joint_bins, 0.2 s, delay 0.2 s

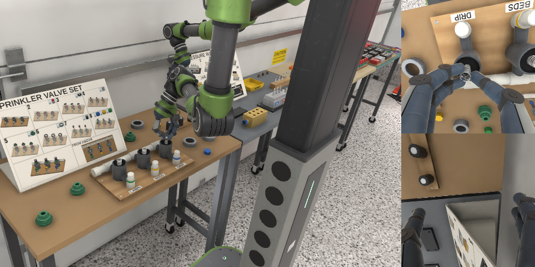R joints 0 49 27 0 -116 0, 643 -224 171, 0 0 -100, 100 0 0, 126, tips 0 -75 146, 12 74 147, -12 74 147. L joints -31 -7 100 -36 -103 -78, 382 105 108, -2 -6 -100, 24 97 -6, 6, tips 0 11 146, 12 -13 146, -12 -10 146. Torso joints 840. Camera -433 893 792, 55 -67 -50, -73 -67 11

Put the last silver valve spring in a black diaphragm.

128 128 128 128 128 128 255 128 128 128 128 128 128 128 128 128 128 128 127 128 129 128 0 128 128 128 128 128 128 128 128 128 128
